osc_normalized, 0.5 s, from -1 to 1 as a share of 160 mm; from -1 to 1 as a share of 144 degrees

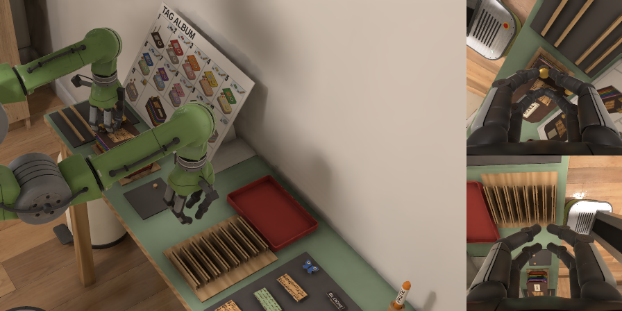R 475 -203 159, 0 0 -100, -100 -7 0, 8, tips 19 -12 146, 18 12 146, -18 12 147, -18 -12 147. L 469 208 81, 0 0 -100, 77 64 0, 12, tips 19 13 146, 18 -15 146, -18 -4 146, -18 6 146. Base. Camera -11 -1001 1239, 43 58 -70, 84 -53 8

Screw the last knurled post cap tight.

[0.000, 0.000, 0.000, 0.000, 0.000, 0.000, 0.88, 0.000, 0.000, 0.000, 0.000, 0.000, 0.000, 0.000, 0.000, 0.000, 0.000, 0.000, 0.000, -0.092, -0.024, 0.002, 0.000, 0.000, -0.360, 1.00, 0.001, 0.010, 0.007, 0.000, -0.015, 0.007, 0.000, -0.016, 0.010, 0.000, 0.013, 0.009, 0.000, 0.000, 0.000]
